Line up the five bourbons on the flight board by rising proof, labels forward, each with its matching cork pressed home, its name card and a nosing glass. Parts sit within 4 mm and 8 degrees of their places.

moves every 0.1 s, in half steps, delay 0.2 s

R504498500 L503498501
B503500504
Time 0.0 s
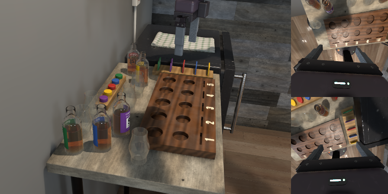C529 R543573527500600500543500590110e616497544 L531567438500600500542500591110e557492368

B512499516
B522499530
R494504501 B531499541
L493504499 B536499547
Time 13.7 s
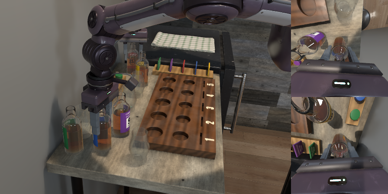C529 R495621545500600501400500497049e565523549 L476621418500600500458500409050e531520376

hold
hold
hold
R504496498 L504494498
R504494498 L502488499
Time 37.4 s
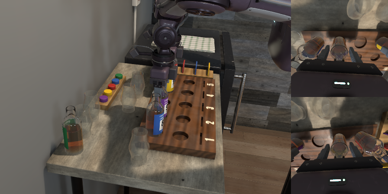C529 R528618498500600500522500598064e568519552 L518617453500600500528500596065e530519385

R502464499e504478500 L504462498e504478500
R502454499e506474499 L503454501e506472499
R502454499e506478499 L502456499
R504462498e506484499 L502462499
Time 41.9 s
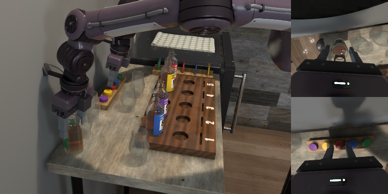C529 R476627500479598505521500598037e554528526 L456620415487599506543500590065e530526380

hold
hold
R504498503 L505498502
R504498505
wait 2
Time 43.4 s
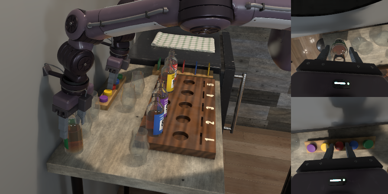C529 R476631500480598504521500598037e553533525 L456620415487599506543500590065e530525380

R504502503
hold
hold
R504498500500498500462 L504498503500500500460
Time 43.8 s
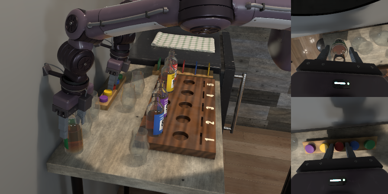C529 R476632500480598504521500598037e553534525 L456620415487599506543500590065e530525380

L504498503500500500460
L504498500500500500460
L504498500
hold
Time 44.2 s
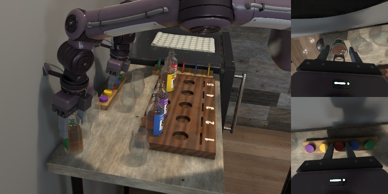C529 R476632500480598504520500598030e553534525 L456620415487599506543500590065e530525380

hold
hold
L504498500500500500460
L505498502500500500490
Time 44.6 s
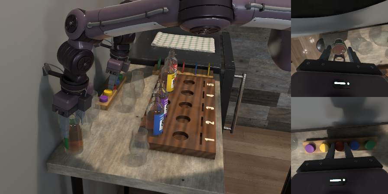C529 R476632500480598504520500598029e553534525 L456620415487599506543500590050e530525380

L505498502500500500490
L504498500500500500490
hold
hold
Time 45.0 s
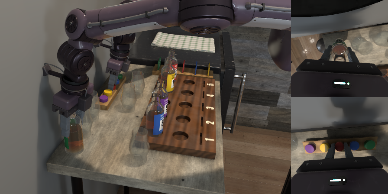C529 R476632500480598504520500598029e553534525 L456620415487599506543500590050e530525380

hold
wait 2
R503492501 L503492501
R503484501 L503486501
R504472503 L502474504
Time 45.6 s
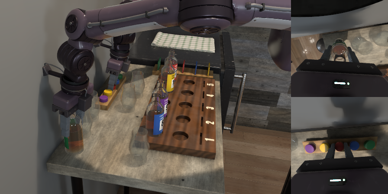C529 R476632500480598504520500598029e553533525 L456620415487599506543500590050e530525380

R506462504 L504464503
R509454505 L504450503
R510444506 L504442500
R520436513 L504430500
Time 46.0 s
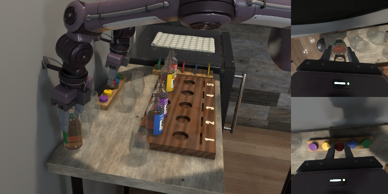C529 R476624500480598504520500598029e554529527 L456613415487599506543500590050e530522379

R529428519e516454528 L507424501
R535424521 L510428506e504466513
R542426522 L514436511e505468515
R551434522 L521450516e504476509
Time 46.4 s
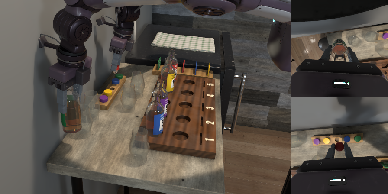C529 R481609504480598504520500598029e558518535 L457598416487599506543500590050e532514378

R561446524 L528466520
R570456524 L533474526500504500500
R578468524499502498500 L536480533500510500500
R583474524 L535488534500518500500
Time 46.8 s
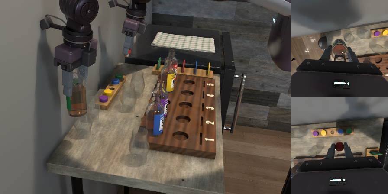C529 R493596509480598504520500598029e567511547 L461590420487599506544500590050e534509377

R586478525e550488549 L530492534500524500500
R583480524e552474539 L527496533500528500500
R580480523e555476535 L527498533500532500500
R578482522e552490535 L527498532500536500500
